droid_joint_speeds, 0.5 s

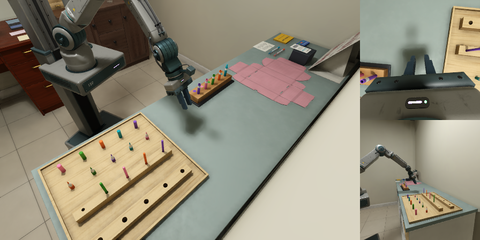R joints -15 42 -26 92 34 26 -21, 714 -47 139, 44 -6 -90, -15 -99 0, 22. Torso joints 517. Camera 942 -566 657, -30 61 -73, 89 46 2

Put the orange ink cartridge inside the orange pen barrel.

[0.32, 0.07, -0.11, -0.09, 0.09, 0.12, -0.01, 0.80, -0.001]
